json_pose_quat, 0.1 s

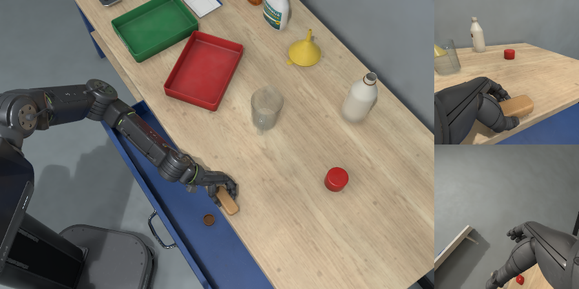R 546 -118 1344, 19 98 11, 98 -19 0, 81, tips 13 -10 103, 18 89 104, 3 89 105, -11 90 102, -24 88 86. L 549 241 930, 41 -48 -78, -73 -68 3, 31, tips 13 -16 104, 17 -60 105, 3 -59 105, -11 -56 102, -23 -69 92. Camera 639 -150 2159, -11 41 -90, 98 20 -3
{"right": {"position": [0.546, -0.118, 1.344], "rotation": [0.474, -0.513, -0.425, -0.575], "gripper": 0.081, "thumb": [0.013, -0.010, 0.103], "index": [0.018, 0.089, 0.104], "middle": [0.003, 0.089, 0.105], "ring": [-0.011, 0.090, 0.102], "little": [-0.024, 0.088, 0.086]}, "left": {"position": [0.549, 0.241, 0.930], "rotation": [0.147, 0.866, -0.371, 0.300], "gripper": 0.031, "thumb": [0.013, -0.016, 0.104], "index": [0.017, -0.060, 0.105], "middle": [0.003, -0.059, 0.105], "ring": [-0.011, -0.056, 0.102], "little": [-0.023, -0.069, 0.092]}}

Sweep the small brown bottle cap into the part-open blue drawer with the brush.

{"right": {"position": [0.546, -0.118, 1.345], "rotation": [0.474, -0.513, -0.426, -0.576]}, "left": {"position": [0.549, 0.242, 0.933], "gripper": 0.016, "thumb": [0.014, -0.040, 0.098], "index": [0.017, -0.046, 0.101], "middle": [0.003, -0.053, 0.104], "ring": [-0.011, -0.052, 0.101]}}
